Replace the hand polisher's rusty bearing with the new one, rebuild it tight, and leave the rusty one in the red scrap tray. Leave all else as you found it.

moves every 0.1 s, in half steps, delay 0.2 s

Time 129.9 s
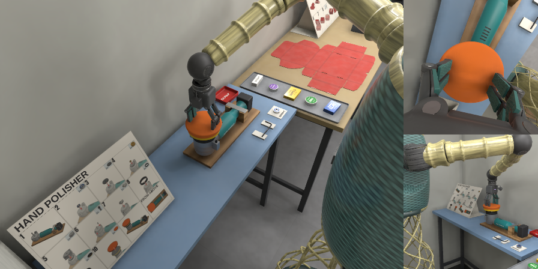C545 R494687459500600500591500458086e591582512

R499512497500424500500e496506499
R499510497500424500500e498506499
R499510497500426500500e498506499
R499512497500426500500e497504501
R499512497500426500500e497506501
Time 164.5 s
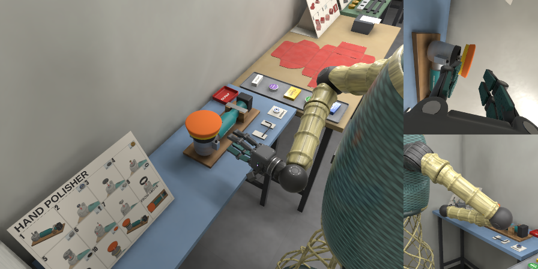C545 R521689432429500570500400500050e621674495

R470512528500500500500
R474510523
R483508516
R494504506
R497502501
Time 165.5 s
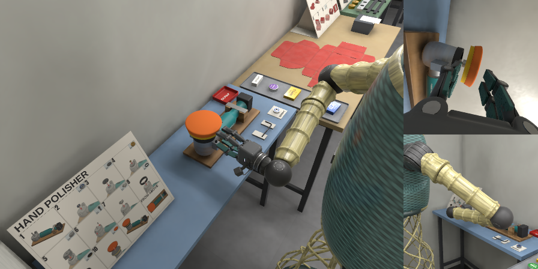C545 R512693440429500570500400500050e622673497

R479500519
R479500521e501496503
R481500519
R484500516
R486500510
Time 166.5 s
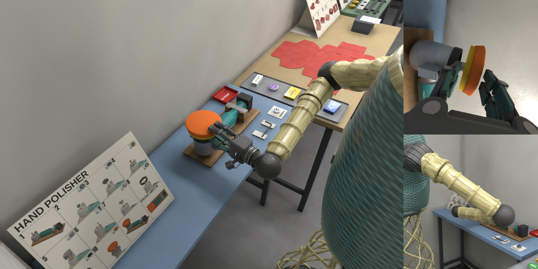C545 R506693447429500570500400500050e621670498

R501500498500500500465
hold
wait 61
R500500500500498500500
R501498503500494500500
R503498503500490500500
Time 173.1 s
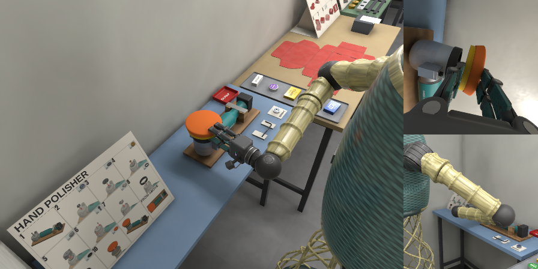C545 R506693447429500570500400500034e621670498

R505498504500488500500
R505498504500488500500
R505496504500488500500
R503496503499490502500
R501498503499492502500
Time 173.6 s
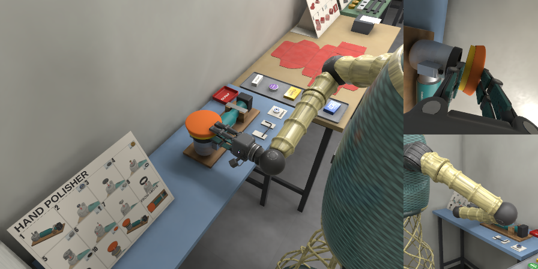C545 R507693448423500564500400500034e626665501

hold
R500498500
hold
hold
hold
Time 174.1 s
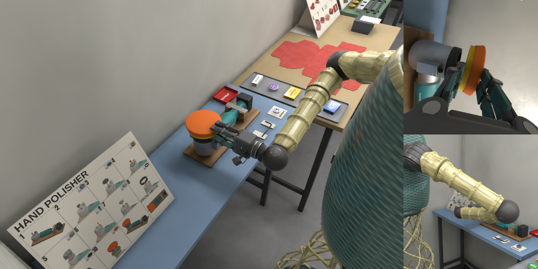C545 R507692449420500560500400501034e629662503

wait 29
R501496498
R501494498
R500490500
R498488499
R498484499
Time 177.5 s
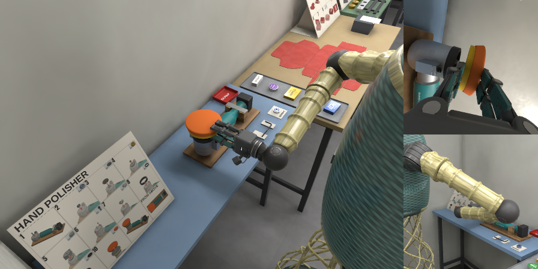C545 R507692449420501560500400501034e629662503

R500480500
R500476500
R501474498e504496501
R501478498
R500484500502500501500
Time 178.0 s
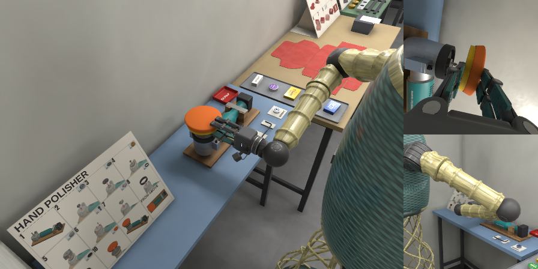C545 R507687449420501560500400501034e629660505

hold
R500496500
hold
hold
hold
hold
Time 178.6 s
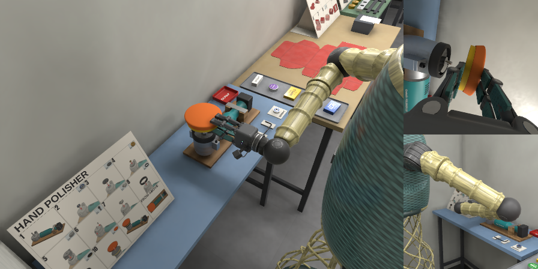C545 R507684449420500560500400500034e630659505

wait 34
R511500497
R527502494
R545506489
R557508486
R559508485e545504497
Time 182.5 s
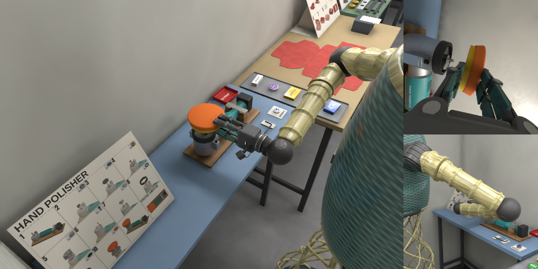C545 R511684449420500560500400500034e631659505

R559506487
R559508487
R558510489
R556518488
R554526490
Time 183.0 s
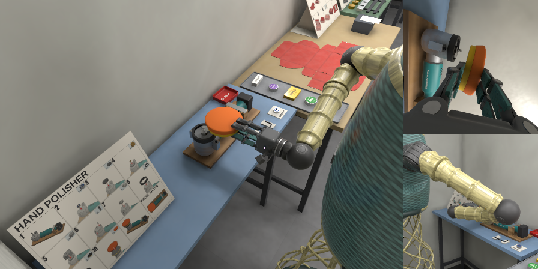C545 R526686445420500559500400500034e643659505

R552532489e539508489
R551536491
R549538492
R544542493
R537546495
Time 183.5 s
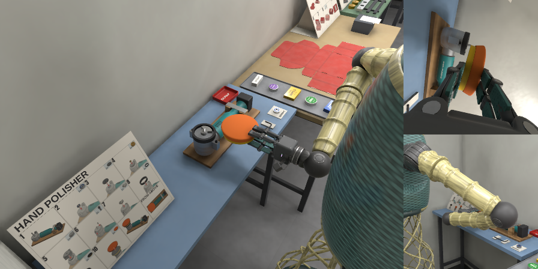C545 R542695442420500560500400500034e653659503

R528550496
R515552498e506518487
R507558498e500524485
R503562497
R503562497
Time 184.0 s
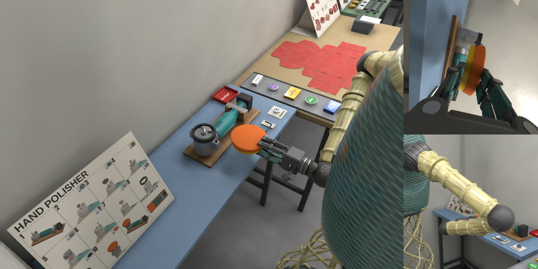C545 R550708442420500560500400500034e658662500

R503550499
R501534498
R500516500
R500504500
hold
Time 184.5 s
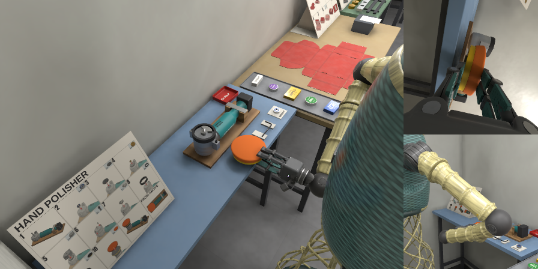C545 R550721441420500560500400500034e655667497

hold
hold
hold
hold
R500498500
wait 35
R498502499
R498504499
R498506499
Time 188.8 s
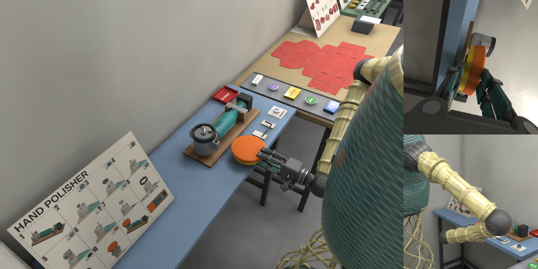C545 R551721441420500560500400500034e655667497

R500510500
R500510500
R499508497
R499504497
R501504498
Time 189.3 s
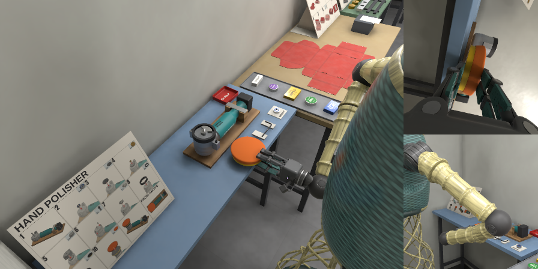C545 R550724441420500560500400500034e654668497

hold
R500502500
R498502499
R498502499
hold
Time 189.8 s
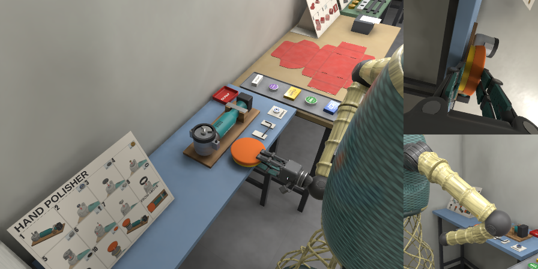C545 R550725441420500560500400500034e654669497

hold
hold
hold
R501502498
Re508502496
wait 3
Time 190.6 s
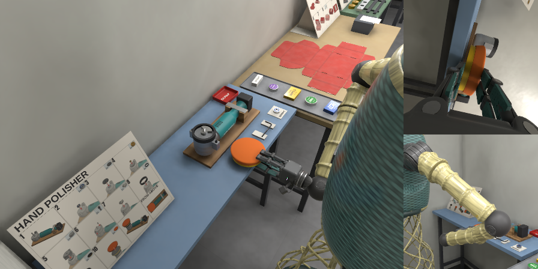C545 R550725441420499560501400499034e654669496

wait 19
R500500500
R500498500499500497519
hold
hold
hold
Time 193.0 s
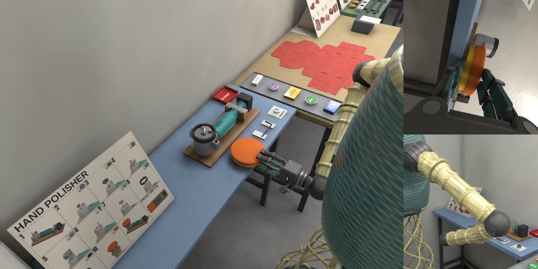C545 R550725441420500560500400500050e655669496

hold
hold
hold
R501500498
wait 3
R504500495
R509500490
R517500486
R522500484
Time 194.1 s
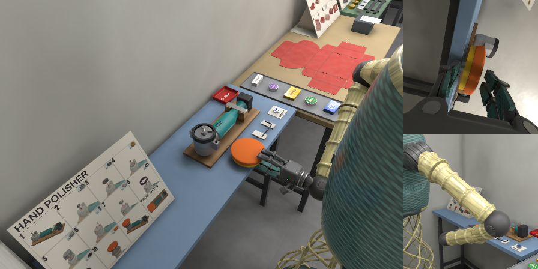C545 R551725441420500560500400500054e655669496

R525500481
R525500481
R519500485
R514500490
hold
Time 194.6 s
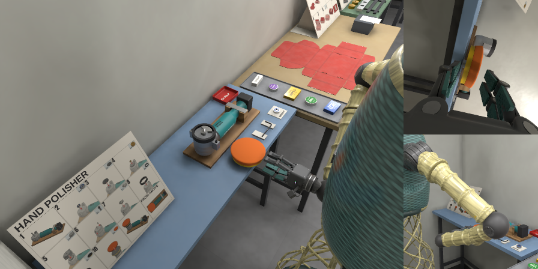C545 R557725436420500560500400500054e656670495

hold
hold
R500484500
R500464500e513488506
R497444501e516480509
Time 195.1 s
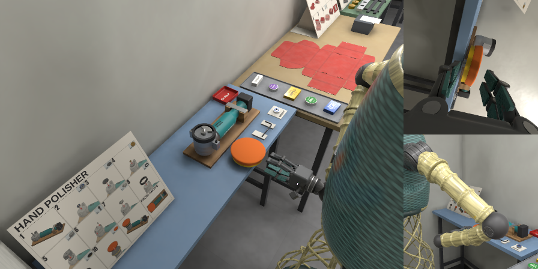C545 R558725435420500560500400500054e657671495

R496430501e514474515
R484430503501498498500e507468517
R475440507502494492500e504462520
R458454512503488484500e500452527
R446466519503482478500e499446531
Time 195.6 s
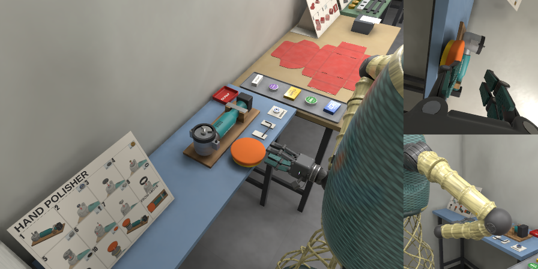C545 R556709436419502559498400500054e660665498

R438470523504480474500e498440533
R438472523505480472500
R437474522505480472500
R437476522504480474500
R435474521504480474500
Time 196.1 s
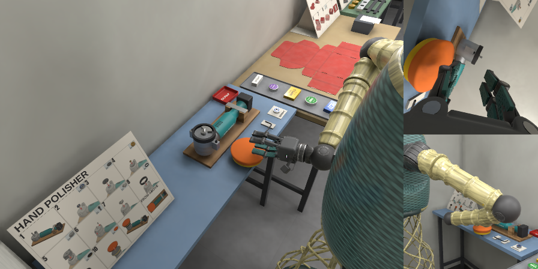C545 R541700441413518546476403494054e659651505

R437476522503480471504
R446480519503480471500e485448521
R456482513505480472510e488452517
R468486509504480474500e487450515
R472490508502482473505e483448514
